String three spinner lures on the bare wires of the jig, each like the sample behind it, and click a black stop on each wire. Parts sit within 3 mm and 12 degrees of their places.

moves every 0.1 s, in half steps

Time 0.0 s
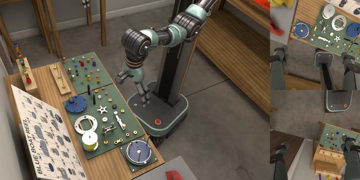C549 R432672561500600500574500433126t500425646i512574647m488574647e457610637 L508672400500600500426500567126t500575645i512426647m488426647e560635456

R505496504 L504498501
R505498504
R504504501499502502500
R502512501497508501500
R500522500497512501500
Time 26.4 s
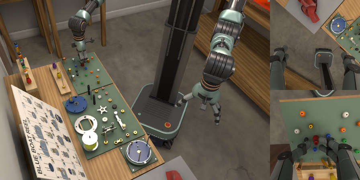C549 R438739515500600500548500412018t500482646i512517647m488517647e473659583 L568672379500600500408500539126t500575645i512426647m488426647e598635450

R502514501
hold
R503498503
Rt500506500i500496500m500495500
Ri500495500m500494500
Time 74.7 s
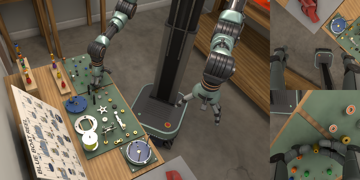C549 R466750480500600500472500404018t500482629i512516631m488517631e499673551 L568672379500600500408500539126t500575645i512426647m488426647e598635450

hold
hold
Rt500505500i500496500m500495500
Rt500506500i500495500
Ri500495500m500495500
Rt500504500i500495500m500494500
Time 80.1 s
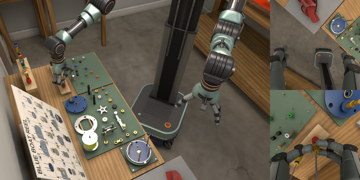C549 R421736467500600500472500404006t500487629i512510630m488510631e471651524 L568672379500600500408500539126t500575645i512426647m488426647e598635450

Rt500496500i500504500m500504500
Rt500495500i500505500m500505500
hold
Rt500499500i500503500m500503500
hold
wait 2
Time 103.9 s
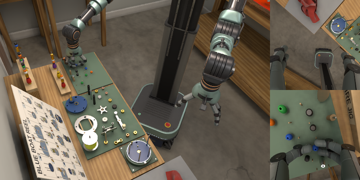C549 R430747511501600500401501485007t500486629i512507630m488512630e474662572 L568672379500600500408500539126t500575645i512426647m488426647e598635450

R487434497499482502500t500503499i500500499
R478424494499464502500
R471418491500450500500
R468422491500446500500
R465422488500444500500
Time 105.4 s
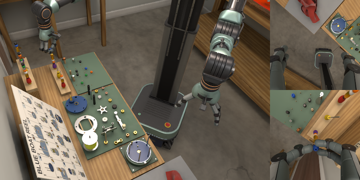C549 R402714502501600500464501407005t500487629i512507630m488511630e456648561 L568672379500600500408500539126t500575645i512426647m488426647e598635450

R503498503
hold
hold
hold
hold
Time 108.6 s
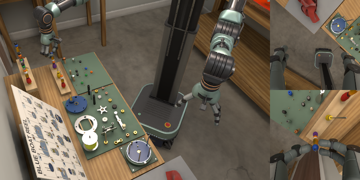C549 R403720501500600500464500407017t500482629i512516630m488516631e457650559 L568672379500600500408500539126t500575645i512426647m488426647e598635450

R513484498
R525474495
R540484500499494502500
R552502508500488500500
R563526528500480500500
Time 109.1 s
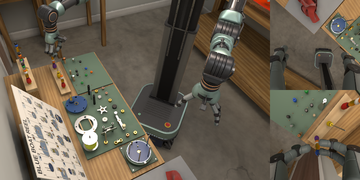C549 R410718501500600500468500405017t500482629i512516630m488516631e459651564 L568672379500600500408500539126t500575645i512426647m488426647e598635450

R571544546498472499500
R572554560498468499500
R572554563500468500500
R567552561500468500500
R560548553500466500500
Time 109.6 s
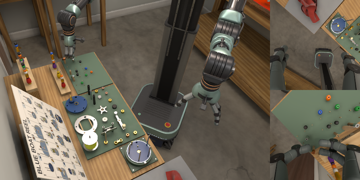C549 R428732515499600500494500400017t500482629i512516630m488516631e465653583 L568672379500600500408500539126t500575645i512426647m488426647e598635450

R545536539500468500500
R532524528500470500500
R518510516498480499500
R508502507
hold
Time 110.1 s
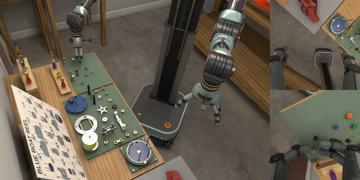C549 R435738522500600499516499401017t500482629i512516630m488516631e468653590 L568672379500600500408500539126t500575645i512426647m488426647e598635450

hold
hold
hold
R503516500
R502536501
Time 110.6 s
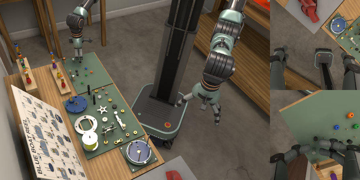C549 R435740521500600499515499401017t500482629i512516630m488516631e469654589 L568672379500600500408500539126t500575645i512426647m488426647e598635450

R502548501
R502548501
R503536500502500501500
R504524501
R503510503
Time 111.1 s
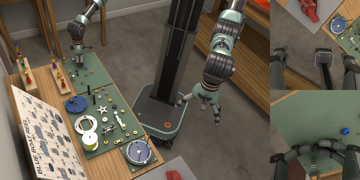C549 R435750521500600500515500401017t500482629i512516630m488516630e474660583 L568672379500600500408500539126t500575645i512426647m488426647e598635450

R503502503
Rm500501500
Rt500505500i500496500m500496500
Rt500506500m500495500
Ri500496500
Rt500504500i500496500m500495500
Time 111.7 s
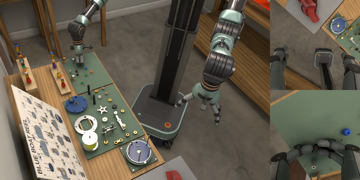C549 R435750521500600500515500401008t500487629i512512630m488512630e475660583 L568672379500600500408500539126t500575645i512426647m488426647e598635450

Rt500503500i500496500m500495500
Rt500498500i500496500m500500501
Ri500496500m500501500
R502494501i500495500
R499474502t500501500i500501500m500499500
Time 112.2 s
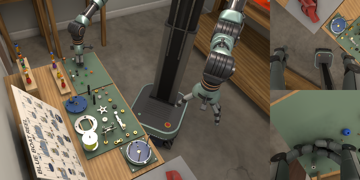C549 R435750521500600500515500401006t500486629i512507630m488511631e475660583 L568672379500600500408500539126t500575645i512426647m488426647e598635450

R494448498t500503499i500500499m500497499
R481422489t500504499i500500499
R463408478
R445406466t500502499
R435414459m500497499
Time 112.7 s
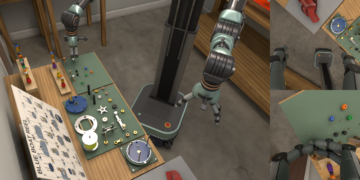C549 R427731517500600500515500401003t500488629i512507630m488510631e465652585 L568672379500600500408500539126t500575645i512426647m488426647e598635450

R429416457
R430424458
R429434457
R430452458
R442476466
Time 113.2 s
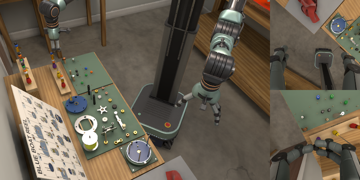C549 R408714505500600500515500401003t500488629i512507630m488509631e456648569 L568672379500600500408500539126t500575645i512426647m488426647e598635450

R460496476i500499500
R481502489t500502499
R497500497
R503498503
R503498503
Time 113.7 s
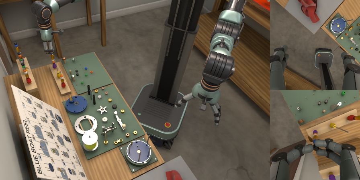C549 R402714502500600500515500401003t500488629i512507630m488510631e456648561 L568672379500600500408500539126t500575645i512426647m488426647e598635450

hold
hold
hold
hold
R504498501
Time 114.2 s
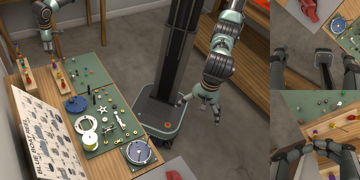C549 R402714502500600500515500401003t500488629i512507630m488510631e456648561 L568672379500600500408500539126t500575645i512426647m488426647e598635450

R504500501
R504502501
R503504500
R503506500
R503506500
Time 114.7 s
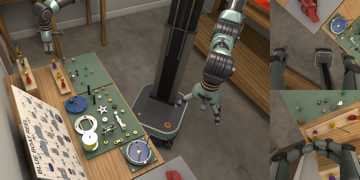C549 R402716502500600500515500401003t500488629i512507630m488509631e456649560 L568672379500600500408500539126t500575645i512426647m488426647e598635450

R503502503
hold
hold
hold
R504500501
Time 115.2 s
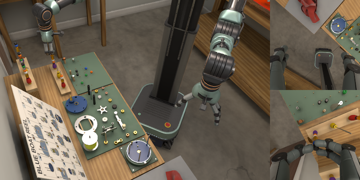C549 R402716502500600500515500401003t500488629i512507630m488509631e456649560 L568672379500600500408500539126t500575645i512426647m488426647e598635450

R504504501
R503504503
R502502501
R502502501
Rt500502500i500498499m500497499
R503498500
R503496500
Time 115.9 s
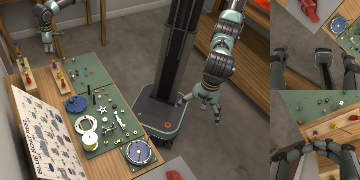C549 R402717502500600500515500401003t500488629i512506630m488509631e457649560 L568672379500600500408500539126t500575645i512426647m488426647e598635450

R502494501
R502492501t500503499
Rt500502499m500498499
Ri500499499
hold
Rt500504498i500498499m500497498
Rt500503499m500498499
Rt500501500i500499500m500499500
Rt500499500i500501500m500501500
Rt500497500i500502500m500502500
Rt500496500i500504500m500504500
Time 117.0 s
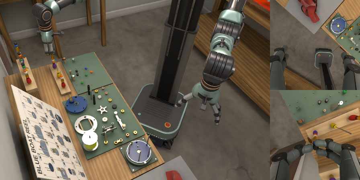C549 R402717502500600500515500401005t500487630i512508631m488510631e456649560 L568672379500600500408500539126t500575645i512426647m488426647e598635450

Rt500495500i500505500m500505500
Rt500495500i500509500m500506500
Rt500498499i500507500
hold
hold
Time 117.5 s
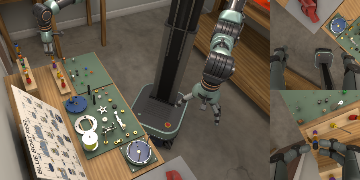C549 R402717502500600500515500401018t500482629i512517630m488516631e456649560 L568672379500600500408500539126t500575645i512426647m488426647e598635450

hold
hold
R516484503
R532474506
R553486509500504500500
R570510514500506500500
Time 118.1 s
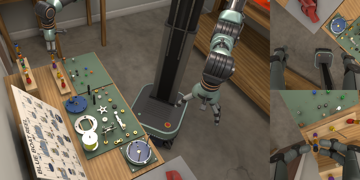C549 R407714502500600500514500401018t500482629i512517630m488516631e457649566 L568672379500600500408500539126t500575645i512426647m488426647e598635450

R587536512500508500500
R594552513500510500500
R596560512498510499500
R593560512498510499500
R590560512500510500500
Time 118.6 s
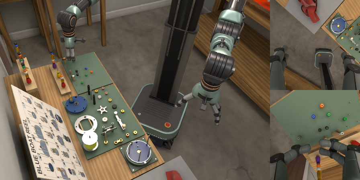C549 R431728506500600500506500400018t500482629i512517630m488516631e468657576 L568672379500600500408500539126t500575645i512426647m488426647e598635450

R579552510500510500500
R564540508500510500500
R546528508500510500500
R524514505
hold
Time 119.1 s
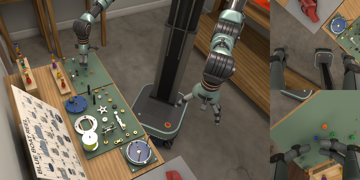C549 R445737507499600500498500400018t500482629i512517631m488516631e478663579 L568672379500600500408500539126t500575645i512426647m488426647e598635450

hold
hold
R502498501500502500500
R502500501
R502518501
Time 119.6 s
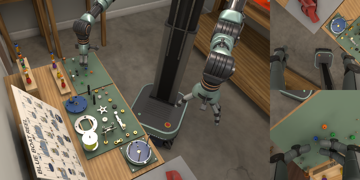C549 R445738507500600500497500400018t500482629i512517630m488516631e478664578 L568672379500600500408500539126t500575645i512426647m488426647e598635450

R502536501
R502546501
R502546501
R502538501
R502524501
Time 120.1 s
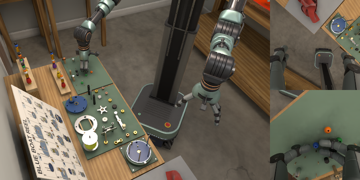C549 R445749507500600500497500400018t500482629i512517630m488516631e482666574 L568672379500600500408500539126t500575645i512426647m488426647e598635450

R502510501
R503502503
hold
Rt500506500i500495500m500495500
hold
Ri500495500m500495500
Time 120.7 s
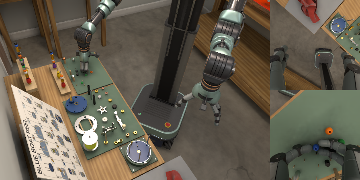C549 R445750507500600500497500400011t500486629i512514631m488513631e483667573 L568672379500600500408500539126t500575645i512426647m488426647e598635450

Rt500504500i500495500m500495500
Ri500495500m500495500
Rt500498500i500499500m500499500
Rt500500499i500499499m500499499
Rt500502497i500499498m500498498
Rt500503498
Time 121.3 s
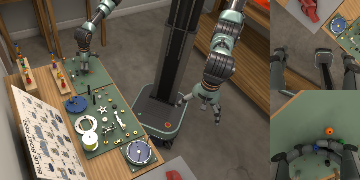C549 R445750507500600500497500400006t500487629i512510630m488510631e483667573 L568672379500600500408500539126t500575645i512426647m488426647e598635450

Rt500504498i500498499
Rt500503499m500498499
hold
hold
hold
hold
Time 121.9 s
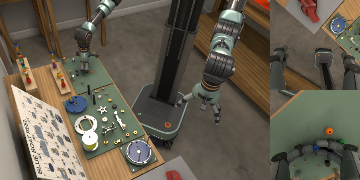C549 R445750507500600500497500400005t500488629i512510630m488510630e483667573 L568672379500600500408500539126t500575645i512426647m488426647e598635450

R500498500
hold
R500498500
hold
hold
R502480501
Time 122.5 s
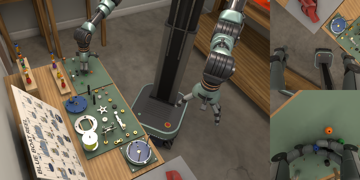C549 R445750507500600500497500400005t500488629i512510630m488510630e483667573 L568672379500600500408500539126t500575645i512426647m488426647e598635450

R498460499
R482440490
R467430480
R454426468
R448426463
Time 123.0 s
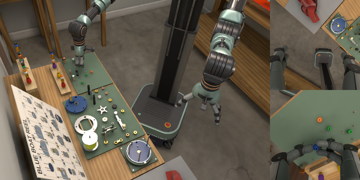C549 R439736503499600500497500400005t500488629i512510630m488510630e475663573 L568672379500600500408500539126t500575645i512426647m488426647e598635450

R442424460
R443428461
R439428460
R439430457
R440446459
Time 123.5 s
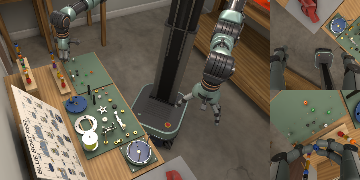C549 R422717492500600500497500400005t500488629i512510630m488510630e465657560 L568672379500600500408500539126t500575645i512426647m488426647e598635450

R443466461
R454486468
R469498478500500500500
R485502490
R497500497
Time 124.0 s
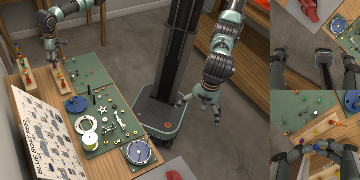C549 R411714484501600500497500400005t500488629i512510630m488510630e462652546 L568672379500600500408500539126t500575645i512426647m488426647e598635450

hold
hold
hold
hold
hold
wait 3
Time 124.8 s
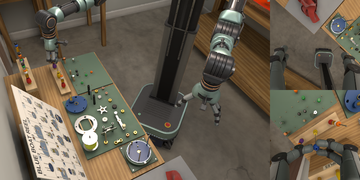C549 R411714484500600500497500400005t500488629i512510630m488510630e462653546 L568672379500600500408500539126t500575645i512426647m488426647e598635450

R505498504
R506502502
R504504501
R504504501
R503504503
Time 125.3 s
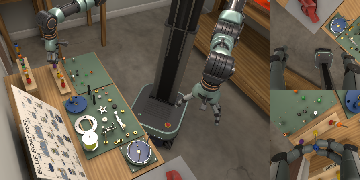C549 R412715484500600500497500400005t500488629i512510630m488510630e462653546 L568672379500600500408500539126t500575645i512426647m488426647e598635450

R503506503
R502504501
hold
hold
hold
R503514503
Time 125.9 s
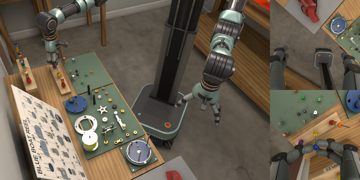C549 R412716484500600500497500400005t500488629i512510630m488510630e462653546 L568672379500600500408500539126t500575645i512426647m488426647e598635450

R503532503t500501500i500497499m500497499
R503550503
R504560501
R504558501
R503548503
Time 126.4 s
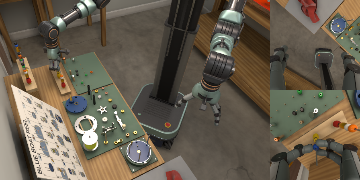C549 R412730484501600500497500400005t500488629i512510630m488509630e465654542 L568672379500600500408500539126t500575645i512426647m488426647e598635450

R503534503
R503520503i500498499m500499499
R503508503t500501500i500499500m500499500
Rt500499500i500501500m500501500
Rt500497500i500502500m500502500
